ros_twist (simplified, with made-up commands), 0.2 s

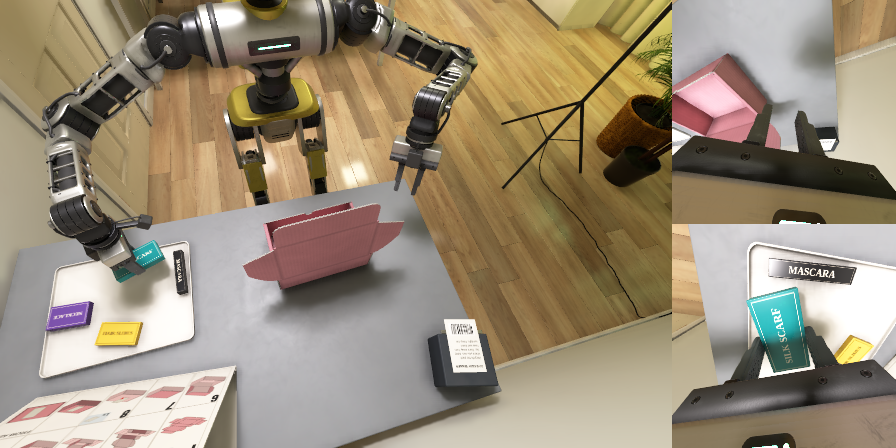R 394 -446 80, 2 -1 -100, 95 33 1, 56. L 435 243 183, 35 -17 -92, 60 80 8, 33. Base. Camera 799 -104 801, -44 20 -87, 31 95 6

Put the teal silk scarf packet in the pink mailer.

right_twist: {linear: {x: 0.033, y: 0.130, z: 0.028}, angular: {x: -0.01, y: 0.00, z: 0.70}}
right_gripper: {position: 0.046}
left_twist: {linear: {x: 0.000, y: 0.000, z: 0.000}, angular: {x: 0.00, y: 0.00, z: 0.00}}
left_gripper: {position: 0.033}
cmd_vel: {linear: {x: 0.000, y: 0.000}, angular: {z: 0.00}}
